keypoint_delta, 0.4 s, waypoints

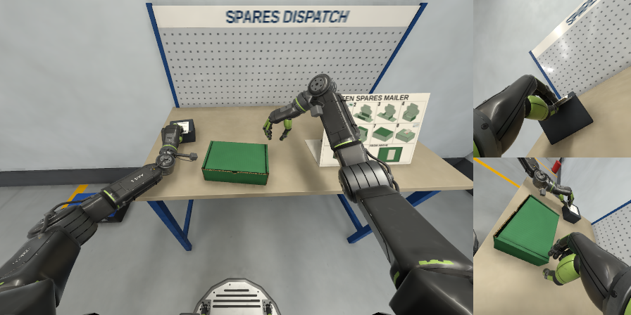R 156 388 500, 0 100 0, -98 0 22, 30, tips 15 24 125, 21 69 126, 4 69 125, -13 70 122, -28 72 109. L -265 450 616, -6 53 85, 4 85 -53, 0, tips 15 -41 124, 21 -54 125, 4 -53 126, -13 -51 122, -27 -50 109. Base. Head 0 45. Camera 534, 0 71 70, 100 0 0

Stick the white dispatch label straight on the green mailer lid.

R500500501504501498495501500t500500500i500500500m499500501r500500500l500500500 L499480503500500499500500499t501493498i501503498m500502499r501503498 B500500500
